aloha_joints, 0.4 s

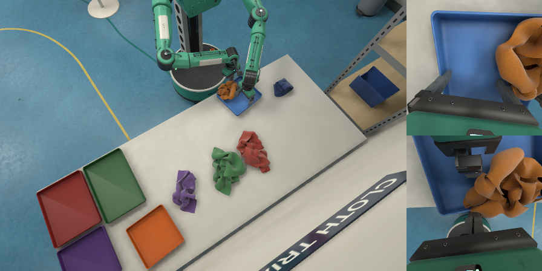R joints 76 29 -93 100 70 -80 65, 578 -84 803, 13 1 -99, 13 -99 0, 2. L joints 79 -11 -92 33 84 -80 -45, 727 -86 797, 0 0 -100, -100 -1 0, 108. Torso joints 585. Base. Camera 1210 -664 2015, -31 17 -94, 52 85 -1
[1.372, -0.187, -1.612, 0.572, 1.469, -1.399, -0.790, 0.98, 1.331, 0.512, -1.616, 1.743, 1.216, -1.397, 1.133, 0.02, 0.585, 0.000, 0.000, 0.000]

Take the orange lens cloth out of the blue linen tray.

[1.353, -0.187, -1.636, 0.561, 1.427, -1.325, -0.789, 0.98, 1.330, 0.512, -1.609, 1.740, 1.218, -1.401, 1.128, 0.00, 0.585, 0.000, 0.000, 0.000]
